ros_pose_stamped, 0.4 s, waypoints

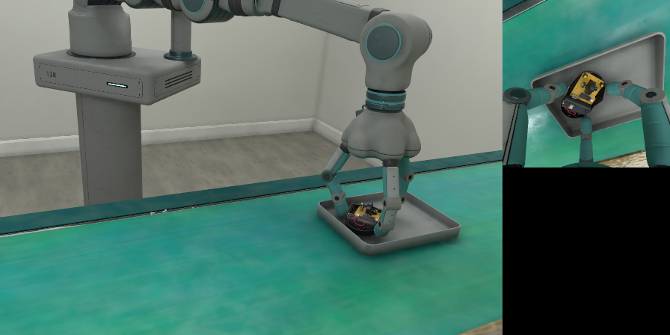R 329 743 25, 3 7 -100, 11 99 7, 77, tips 0 -48 179, 42 25 179, -42 24 179. Camera 1062 753 388, -88 -28 -39, -33 94 8
pose: {position: {x: 0.3287, y: 0.7428, z: 0.0251}, orientation: {x: 0.054, y: 0.998, z: 0.034, w: 0.013}}
gripper: {position: 0.0772}
thumb: {thumb_x: 0.0000, thumb_y: -0.0482, thumb_z: 0.1786}
index: {index_x: 0.0420, index_y: 0.0246, index_z: 0.1789}
middle: {middle_x: -0.0419, middle_y: 0.0243, middle_z: 0.1789}

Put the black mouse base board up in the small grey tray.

pose: {position: {x: 0.3291, y: 0.7430, z: 0.0232}, orientation: {x: 0.054, y: 0.998, z: 0.035, w: 0.013}}
gripper: {position: 0.0907}
thumb: {thumb_x: 0.0000, thumb_y: -0.0591, thumb_z: 0.1787}
index: {index_x: 0.0466, index_y: 0.0267, index_z: 0.1790}
middle: {middle_x: -0.0457, middle_y: 0.0267, middle_z: 0.1789}
